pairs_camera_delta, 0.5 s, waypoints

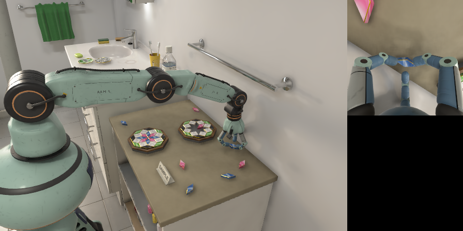R 271 133 1178, 10 83 54, -61 -38 70, 36, tips 0 -26 132, 22 13 132, -22 13 132. Base. Camera 732, -1 -86 -51

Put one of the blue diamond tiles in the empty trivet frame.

position x=-2 y=+12 z=+6 rotation rx=+0.0 ry=+1.1 rz=+0.7 grip=+1 thumb thumb_x=+0 thumb_y=+1 thumb_z=+0 index index_x=-1 index_y=+0 index_z=+0 middle middle_x=+0 middle_y=+0 middle_z=+0 | base forward=+0 left=+0 turn_left=+0.0
